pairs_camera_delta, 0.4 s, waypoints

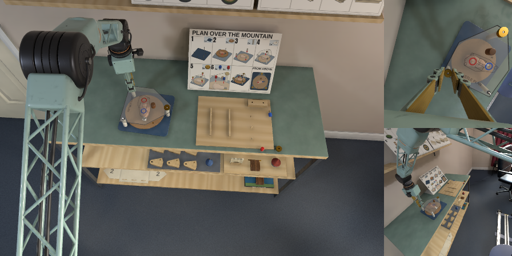R -289 -203 1342, -2 46 89, 20 87 -45, 25. Base. Camera 2021, 1 -46 -89

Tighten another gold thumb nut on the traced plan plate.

position x=+0 y=+0 z=+0 rotation rx=-1.0 ry=+17.3 rz=+33.6 grip=-6 | base forward=+0 left=+0 turn_left=+0.0
